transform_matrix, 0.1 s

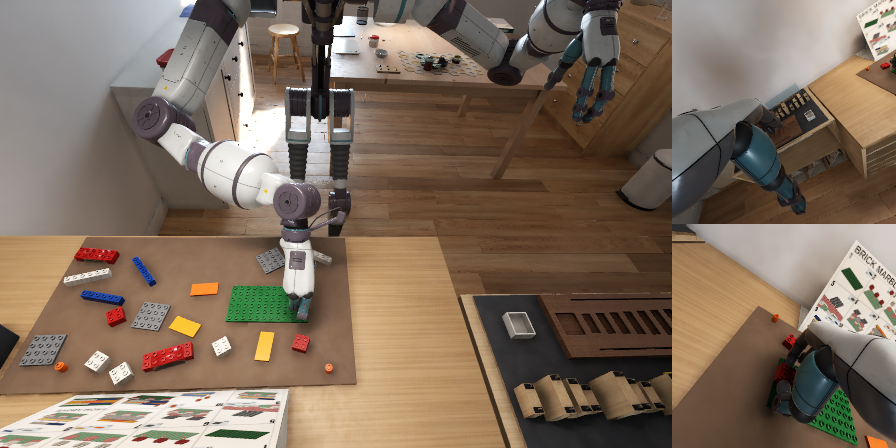R 751 -65 27, 4 -1 -100, 99 -10 4, 13, tips 25 35 134, 26 81 137, 9 55 81. L 455 544 411, 0 0 -100, -100 0 0, 119, tips 21 13 152, 30 -130 154, 6 -130 154. Base. Camera 1140 -51 748, -66 9 -74, 6 100 6
right matrix: 0.098 0.994 0.041 0.751 0.995 -0.098 -0.008 -0.065 -0.004 0.042 -0.999 0.027; gripper: 0.013; thumb: 0.025 0.035 0.134; index: 0.026 0.081 0.137; middle: 0.009 0.055 0.081
left matrix: -0.001 -1.000 0.001 0.455 -1.000 0.001 -0.001 0.544 0.001 -0.001 -1.000 0.411; gripper: 0.119; thumb: 0.021 0.013 0.152; index: 0.030 -0.130 0.154; middle: 0.006 -0.130 0.154
base: 0.000 0.000 0.000

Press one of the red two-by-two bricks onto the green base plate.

right matrix: 0.094 0.995 0.046 0.751 0.996 -0.094 -0.009 -0.066 -0.005 0.047 -0.999 0.026; gripper: 0.000; thumb: 0.025 0.038 0.132; index: 0.027 0.074 0.134
